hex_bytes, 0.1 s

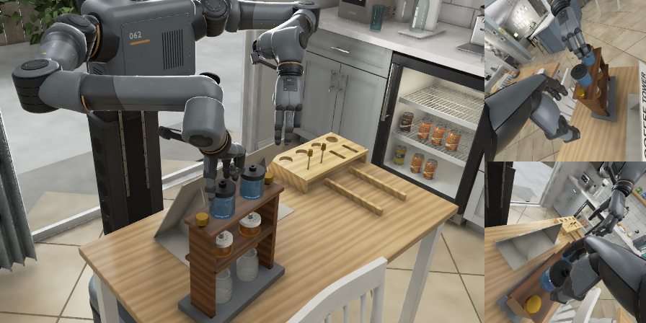R -26 580 887, 1 100 0, 44 -1 90, 73, tips 16 2 124, 28 91 125, 6 92 125, -13 40 66. L 116 548 1084, 1 100 0, 0 0 100, 73, tips 17 -2 123, 28 -91 124, 6 -91 124, -13 -40 66. Base. Camera 937, 2 51 86, 100 -3 0

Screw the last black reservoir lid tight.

7F67FC80580B7EE6853CA8008008008008008008008008008008008008008008008008008003D6800800800800800800800800800800800800800800800
